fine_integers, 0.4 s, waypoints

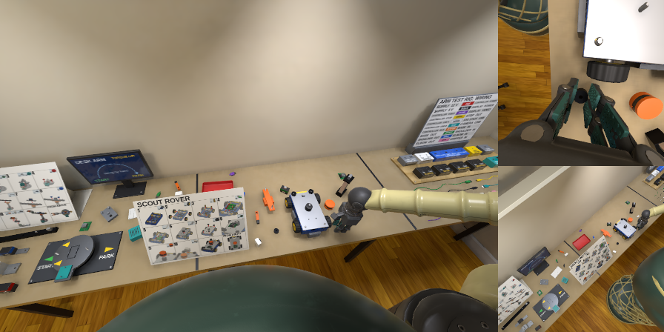R 456 -497 818, 0 0 -100, 98 -22 0, 21. Base. Camera 128 -15 1674, 66 -12 -74, -18 -98 0
45584,-49684,81805,24535,19583,9,2132,0,0,0

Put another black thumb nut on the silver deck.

45794,-49038,87535,21427,22958,8,0,2,0,0
